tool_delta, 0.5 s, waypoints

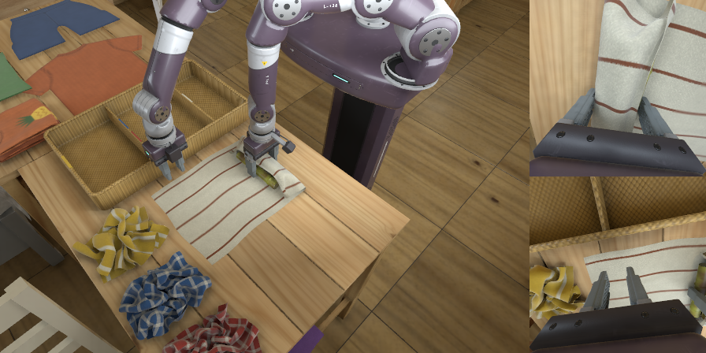R -249 754 601, 0 100 0, 72 0 69, 32. L -11 814 669, 0 100 0, -73 0 -68, 74. Base. Camera 831, 0 79 61, 100 1 0

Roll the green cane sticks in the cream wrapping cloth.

R500500500 L501497500500500500490 B500500500
